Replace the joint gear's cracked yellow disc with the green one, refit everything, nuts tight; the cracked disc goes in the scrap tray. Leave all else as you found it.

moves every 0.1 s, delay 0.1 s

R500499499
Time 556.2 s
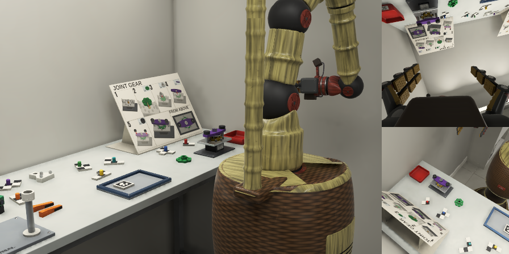C514 R569577693412507547452481414132e598477629

R496500503499501498500
R489501508497503495500
R479503515495505491500
R471506521493506488500
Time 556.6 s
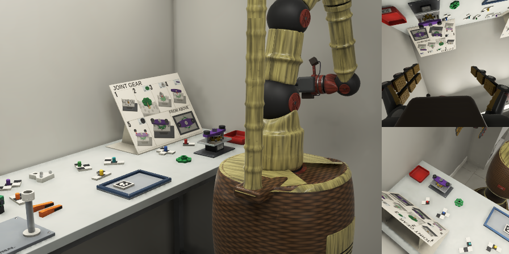C514 R565578696415515550448481417132e592474628

R467508526491507486500
R467509527491508485500
R467508527491509485500
R467507527491509485500
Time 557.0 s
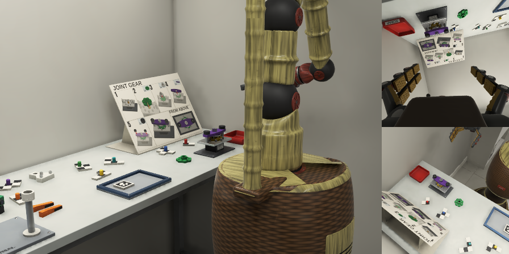C514 R552582707424535554438482424132e579468624

R467507526490509485500
R468508526490508485500
R468508527491508484500
R467508527491508484500
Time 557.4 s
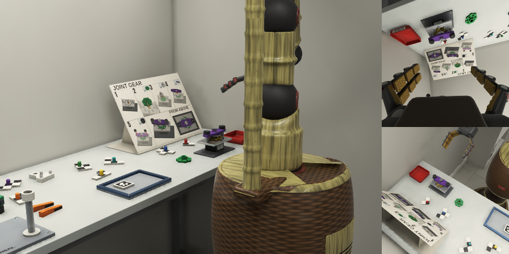C514 R536587720443561555425488435132e563463618

R467508525491508485500
R468507525491508485500
R473505521493507487500
R479502517496505491500
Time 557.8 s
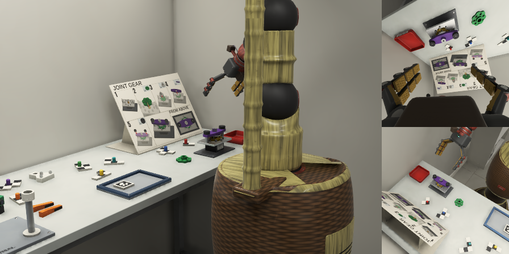C514 R525590730461576552417496444132e557462621

R488501508498503495500
R496499502
hold
R501497498500500500500
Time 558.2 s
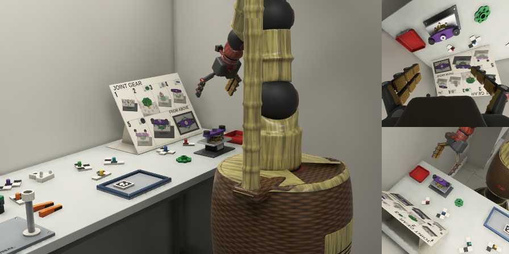C514 R520591734469580551415500447132e553462625

R500498499
hold
hold
hold
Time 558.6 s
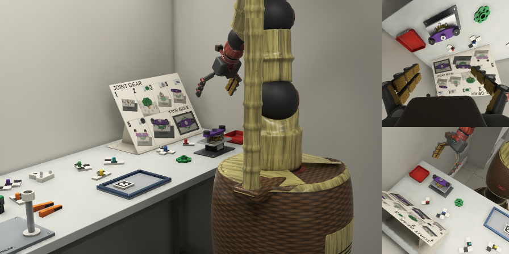C514 R520591734469580551415500447132e553462625

hold
R501497497
R501496497
R500497497
hold
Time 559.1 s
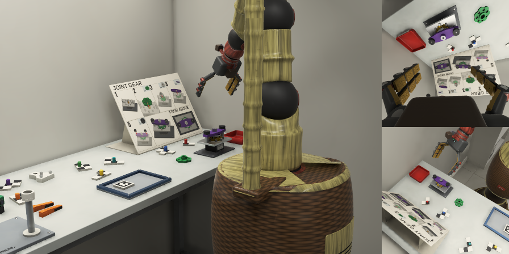C514 R520591734469580551415500447132e553462624

hold
R495497492497500499460
R489496484494500497460
R487501482491500495460
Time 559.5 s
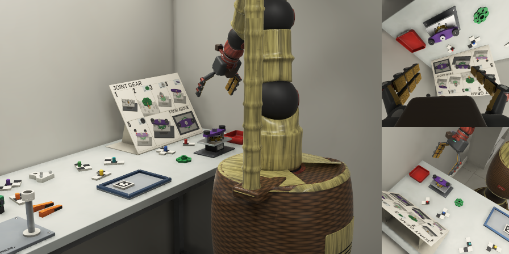C514 R519590732470582548415499447132e552461623

R489508483489500493500
R492515486487500492500
R495520490486501492460
R497525492484501491460
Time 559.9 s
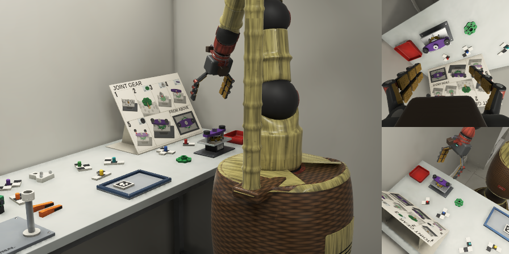C514 R515594726477590537415500448122e549461625

R499527494484500490460
R500528495484500490460
R500530495484501491460
R500531496486501492460
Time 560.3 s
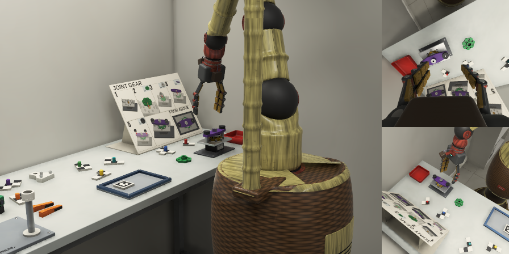C514 R514607724493599512414500449081e542470643

R500526497491500494466
R500518498496500497500
R500508497
hold
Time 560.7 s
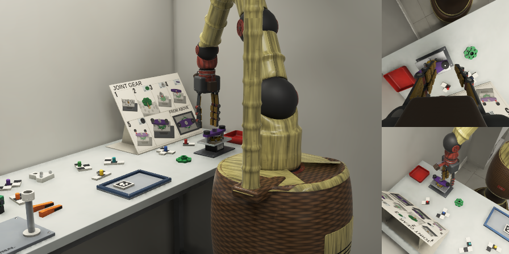C514 R514617724500600500414500449049e538475651

hold
hold
hold
hold
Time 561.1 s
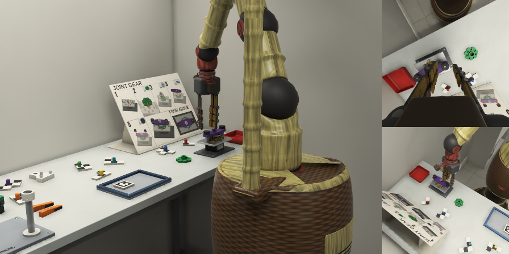C514 R514618723500600500414500449042e538475651

R500498500
hold
R500499499
hold
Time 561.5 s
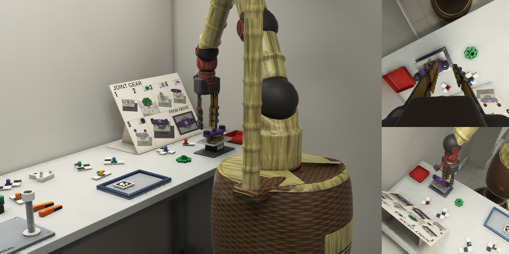C514 R514618724500600500414500449042e538476651

hold
R500503500
R500509501500500500471
R500512500
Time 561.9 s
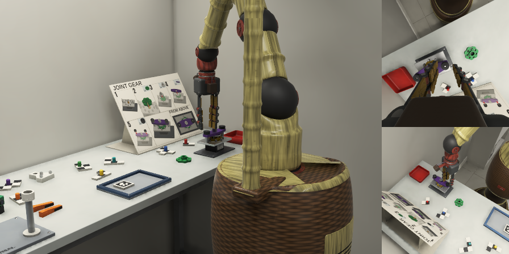C514 R514619724500600500414500449042e537477653

R500509499
R500504498
hold
hold
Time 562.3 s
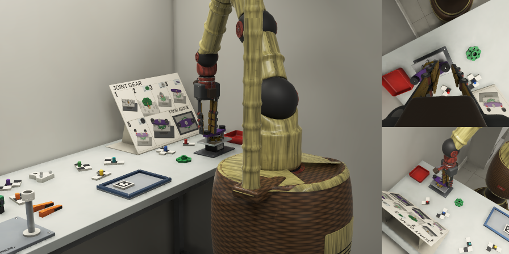C514 R514623724500600500414500449027e537478655

R501498499500496500500
R501498499500477500500
R501498499501456500500
R500498499501445500500
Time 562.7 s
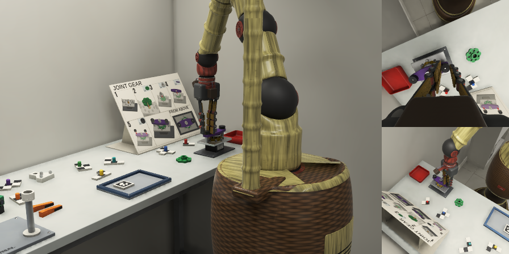C514 R514623724500600500427500432024e537478655

R500498499501443500500
R500498499501442500500
R500498499501443500500
R500498499501443500500
